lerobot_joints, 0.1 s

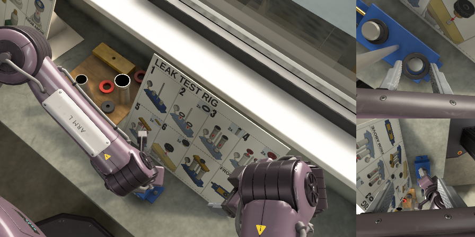R joints -4 133 18 107 -66 60 45, 421 -301 334, 1 34 -94, -100 3 0, 75. L joints 117 -17 -117 93 -64 16 51, 391 -105 77, 17 11 -98, 54 -84 0, 46. Torso joints 697. Base. Camera 196 -275 970, 40 21 -89, 61 -79 10
{"right_j1.pos": -4.2, "right_j2.pos": 133.0, "right_j3.pos": 17.7, "right_j4.pos": 107.0, "right_j5.pos": -66.5, "right_j6.pos": 59.9, "right_j7.pos": 44.6, "right_grip.pos": 68, "left_j1.pos": 116.9, "left_j2.pos": -17.3, "left_j3.pos": -116.6, "left_j4.pos": 93.0, "left_j5.pos": -63.8, "left_j6.pos": 16.4, "left_j7.pos": 51.0, "left_grip.pos": 42, "t1.pos": 697.3, "forward.pos": 0.0, "left.pos": 0.0, "turn_left.pos": 0.0}

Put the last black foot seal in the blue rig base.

{"right_j1.pos": -4.2, "right_j2.pos": 133.0, "right_j3.pos": 17.6, "right_j4.pos": 107.0, "right_j5.pos": -66.5, "right_j6.pos": 59.9, "right_j7.pos": 44.6, "right_grip.pos": 68, "left_j1.pos": 116.4, "left_j2.pos": -17.5, "left_j3.pos": -117.0, "left_j4.pos": 92.8, "left_j5.pos": -63.6, "left_j6.pos": 16.0, "left_j7.pos": 51.0, "left_grip.pos": 33, "t1.pos": 697.4, "forward.pos": 0.0, "left.pos": -0.1, "turn_left.pos": 0.0}
